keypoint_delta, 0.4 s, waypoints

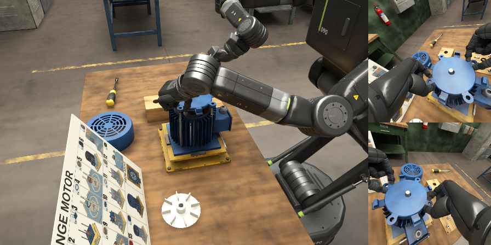R 57 485 772, -22 93 -29, -84 -3 54, 5, tips 15 33 124, 15 61 125, 7 45 62, -10 43 56, -22 41 51. L -18 485 659, 16 95 28, 84 2 -54, 6, tips 15 -31 124, 16 -59 126, 6 -45 63, -10 -43 56, -22 -42 51. Base. Camera 702, -1 64 77, 100 1 0

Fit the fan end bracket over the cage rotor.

R500501502497500502505500497t501516495i503485495m500500500r500500500l500500500 L500501499495499504505500498t501483495i503517493m500500501r500500501l500500500 B500500500
